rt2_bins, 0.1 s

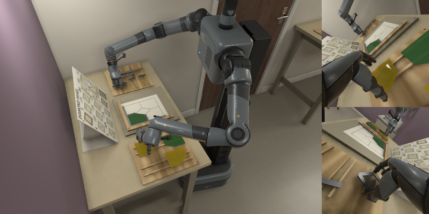R 604 -262 31, 0 1 -100, -8 100 1, 40, tips 16 8 124, 27 84 125, 6 44 66, -13 41 58. L 495 259 49, 11 0 -99, -21 98 -2, 96, tips 17 9 123, 29 -103 124, 6 -104 124, -13 -40 66. Base. Camera 539 942 1061, -12 -67 -73, -98 18 0

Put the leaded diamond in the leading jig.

0 122 138 135 128 128 128 190 128 128 128 128 128 128 128 129 127 128 128 128 128 128 128 128 128 128 0 128 128 128 128 128 128 128 128 128 128 128 128 128 128 128
